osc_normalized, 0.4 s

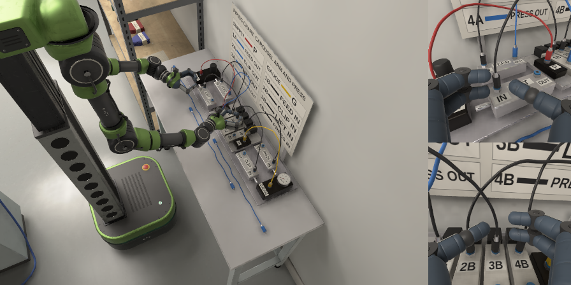R 614 -186 914, 99 -10 -11, -8 -98 17, 22, tips 0 -20 130, 12 19 131, -12 19 131. L 526 109 896, 91 -38 -17, -40 -90 -16, 21, tips 0 20 130, 12 -19 130, -12 -19 130. Base. Camera 113 -953 2105, 23 49 -84, 90 -43 0

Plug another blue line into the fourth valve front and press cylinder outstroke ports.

[-0.246, -0.214, 0.022, -0.353, 0.202, 0.226, 0.66, 0.000, 0.000, 0.000, 0.000, 0.000, 0.000, 0.000, 0.000, 0.000, -0.170, -0.069, 0.039, 0.509, 0.308, -0.205, 0.66, 0.000, 0.000, 0.000, 0.000, 0.000, 0.000, 0.000, 0.000, 0.000, 0.000, 0.000, 0.000]
